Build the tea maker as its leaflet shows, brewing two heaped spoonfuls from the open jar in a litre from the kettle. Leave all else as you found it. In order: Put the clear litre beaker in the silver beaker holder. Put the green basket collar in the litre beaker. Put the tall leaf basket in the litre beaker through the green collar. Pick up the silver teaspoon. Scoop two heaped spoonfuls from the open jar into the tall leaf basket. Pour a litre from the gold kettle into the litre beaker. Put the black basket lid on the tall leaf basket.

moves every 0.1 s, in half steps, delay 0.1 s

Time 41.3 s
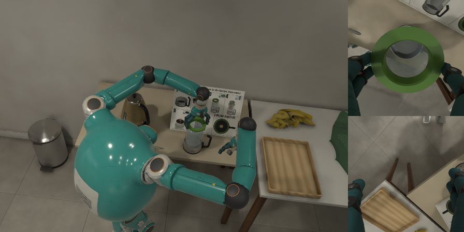C545 R594778461500600500429500570126t500425646i512574647m488574647e576732389 L558810542499600503596500526101t500562646i512443646m488444647e489748566

L497508500
L499510498
L502510499
L500512500
L500512500
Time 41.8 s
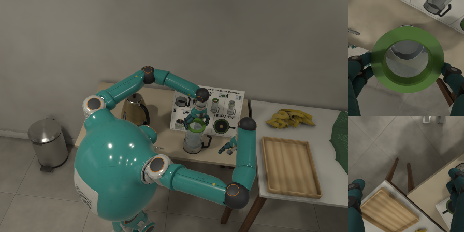C545 R594778461500600500429500570126t500425646i512574647m488574647e576732389 L558813541499600503596500527101t500562646i512443646m488444647e489749566

L500510500
L499510498
hold
L501498502
L501498502
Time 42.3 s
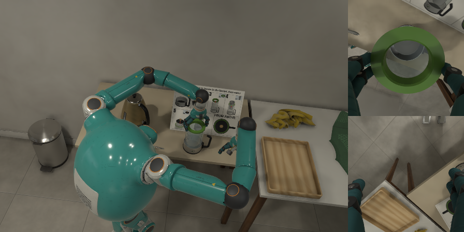C545 R594778461500600500429500570126t500425646i512574647m488574647e576732389 L558814541500600503596500526101t500562646i512443646m488445647e489750566

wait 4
Lt500493501i500506501m500506501
Lt500498500i500502500m500501500
Lt500501500i500499500m500499500
Lt500502500i500498500m500498500
Lt500503500i500496500m500496500
Lt500505500i500493500m500493500
Lt500511500i500486500m500487500
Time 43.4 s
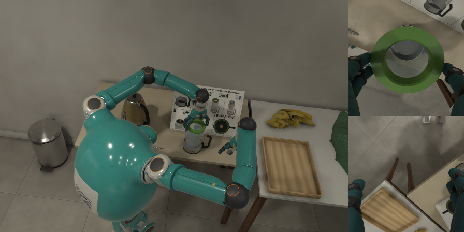C545 R594778461500600500429500570126t500425646i512574647m488574647e576732389 L558814541499600503596500526108t500566645i512440646m488441647e489750566

Lt500506501i500489501m500488500
Lt500505500i500492500m500491500
hold
L500496500t500501500
L500482500
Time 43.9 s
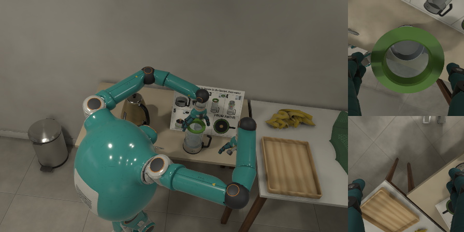C545 R594778461500600500429500570126t500425646i512574647m488574647e576732389 L558814541499600503596500526126t500575646i512427646m488427647e489750566

L500468500
L499456498
L499454498
L500462500
L500472500
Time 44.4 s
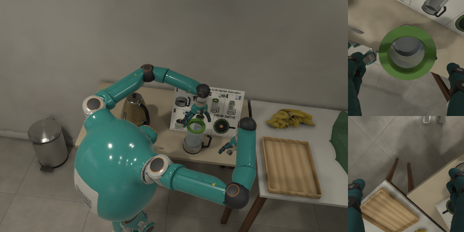C545 R594778461500600500429500570126t500425646i512574647m488574647e576732389 L558804541500600503596500526126t500575646i512427646m488427647e488745566

hold
L500496500
hold
hold
L486498512t500495500i500505500m500505500
L471494525
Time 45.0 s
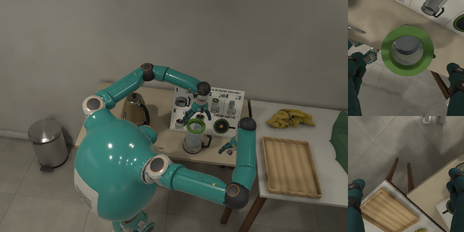C545 R594778461500600500429500570126t500425646i512574647m488574647e576732389 L558801541499600503596500526126t500575646i512427646m488427647e488743565

L456494538i500505500
L444496549i500501500m500499500
L434494563t500494501i500505501m500505501
L430490571498500501500t500498500i500501500m500501500
L428488572498498501500t500495501i500505501m500505501
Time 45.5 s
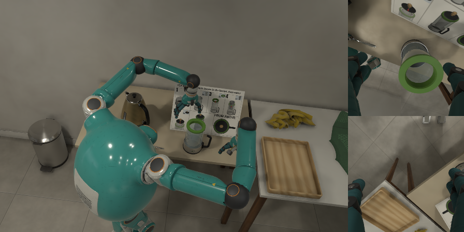C545 R594778461500600500429500570126t500425646i512574647m488574647e576732389 L544800554500600503596499527117t500567646i512434647m488433647e475742576

L427490570t500502499i500499500m500498499
L429490569500498500500m500499499
L430492571i500497499
L429496574498498501500
L428500575
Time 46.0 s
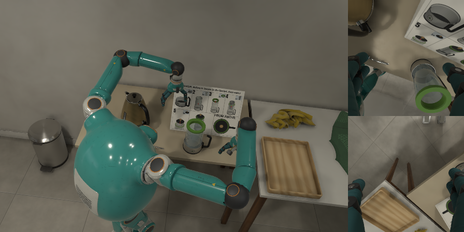C545 R594778461500600500429500570126t500425646i512574647m488574647e576732389 L524797574500600502596499528117t500568646i512434647m488433647e453741587

L427500578498498501500
L429498576500498500500e424496509
L428500575500496500500
L429502574
L429502576498496501500
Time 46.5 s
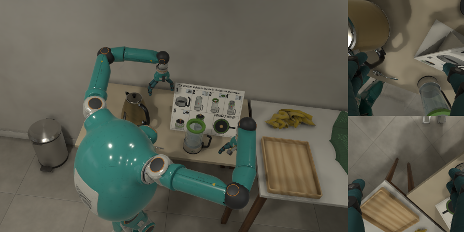C545 R594778460500600500429500570126t500425646i512574647m488574647e576732389 L504797594500600501595500530118t500568646i512433646m488433647e432741591

L428502579
L428508579500496500500
L432514577500496500500
L436522579
L437528581
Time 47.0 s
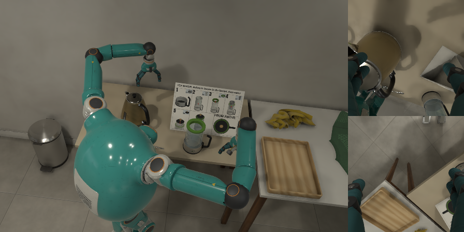C545 R594778461500600500429500570126t500425646i512574647m488574647e576732389 L486799615500600500594500533118t500568646i512433646m488433647e416744591

L440534578e476508497
L441538573
L444534566
L450528557
L465522544
